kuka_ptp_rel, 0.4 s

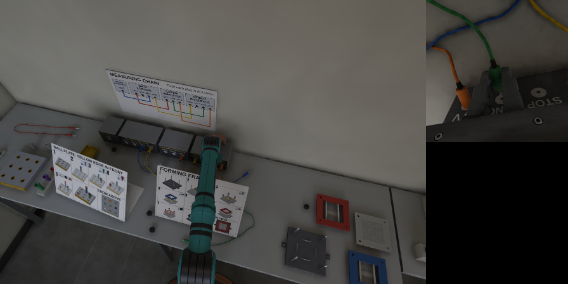R joints 7 8 96 0 76 10, 729 -79 58, 0 0 -100, 29 96 0, 13. Base. Camera 63 -48 1268, 57 -3 -82, -3 -100 1

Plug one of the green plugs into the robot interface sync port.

PTP_REL {A1 0.14, A2 0.50, A3 -0.56, A4 0.00, A5 0.07, A6 -0.14}
GRIP(0.0)
